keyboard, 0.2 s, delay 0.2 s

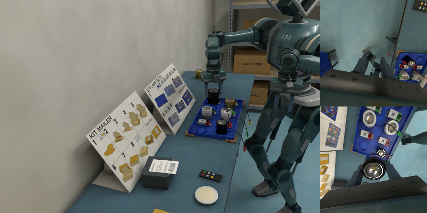R 210 570 1160, 0 100 0, 99 0 17, 58. L 453 548 931, 0 100 0, -85 0 53, 39. Base. Camera 1605, -5 47 88, 100 10 0

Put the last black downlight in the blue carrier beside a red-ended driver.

R> a11 f6 w5 x6
